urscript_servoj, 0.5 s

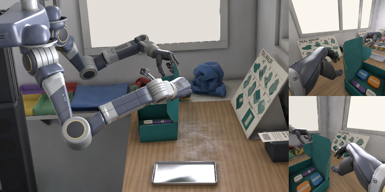R joints 54 48 -66 85 96 -52 -16, 562 -112 213, 4 70 -71, 83 37 41, 31, tips 15 24 124, 23 70 125, 6 70 125, -10 40 66, -22 39 60. L joints 53 47 -49 74 98 -71 -29, 567 200 210, 1 -71 -71, -82 40 -42, 31, tips 15 -24 125, 23 -70 125, 6 -70 125, -10 -40 66, -21 -39 60. Torso joints 620. Base. Camera 340 -1722 810, 6 94 -34, 99 -8 -6
servoj([0.9512, 0.8444, -1.1454, 1.4917, 1.6818, -0.9056, -0.2806]) # right
rq_move(172) # right
set_thumb([0.015, 0.024, 0.124]) # right
set_index([0.023, 0.070, 0.125]) # right
set_middle([0.006, 0.070, 0.125]) # right
set_ring([-0.010, 0.040, 0.066]) # right
set_little([-0.022, 0.039, 0.060]) # right
servoj([0.9330, 0.8179, -0.8530, 1.2881, 1.7181, -1.2325, -0.4976]) # left
rq_move(172) # left
set_thumb([0.015, -0.024, 0.125]) # left
set_index([0.023, -0.070, 0.125]) # left
set_middle([0.006, -0.070, 0.125]) # left
set_ring([-0.010, -0.040, 0.066]) # left
set_little([-0.021, -0.039, 0.060]) # left
set_torso([0.620])
set_base([0.000, 0.000, 0.0000])

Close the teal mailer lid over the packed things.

servoj([0.9399, 0.8704, -1.2045, 1.4487, 1.5817, -0.8880, 0.1061]) # right
rq_move(173) # right
set_thumb([0.015, 0.023, 0.124]) # right
set_middle([0.007, 0.070, 0.125]) # right
set_little([-0.021, 0.039, 0.060]) # right
servoj([0.9331, 0.8288, -0.9074, 1.2618, 1.6186, -1.1967, -0.1461]) # left
rq_move(171) # left
set_middle([0.006, -0.070, 0.126]) # left
set_base([0.000, 0.000, -0.0002])
